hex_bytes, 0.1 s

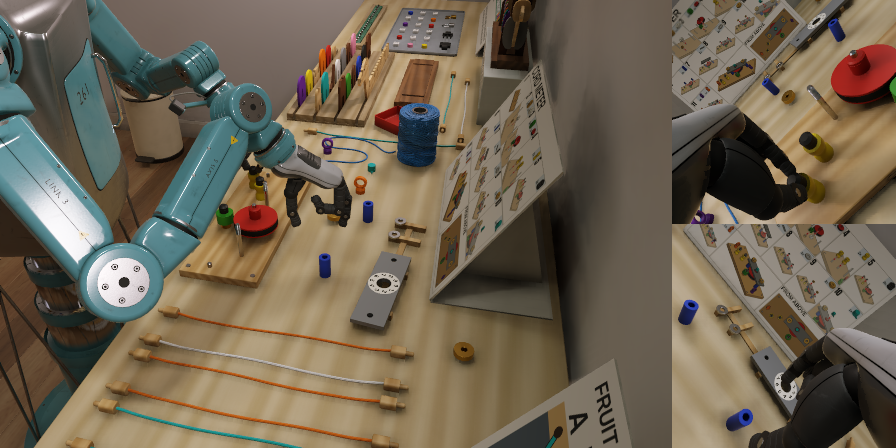R -32 526 732, -1 100 0, 100 1 -2, 39, tips 15 10 124, 15 84 125, 6 43 74. L -176 576 992, 0 100 0, -95 0 31, 4, tips 16 -33 124, 16 -60 126, 6 -45 63. Base. Camera 643, -1 59 81, 100 1 0

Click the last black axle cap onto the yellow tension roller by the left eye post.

800800800800800800962800800800800800800800800800800800800800800800EA67FF8358077FC7CC808800800800800800800
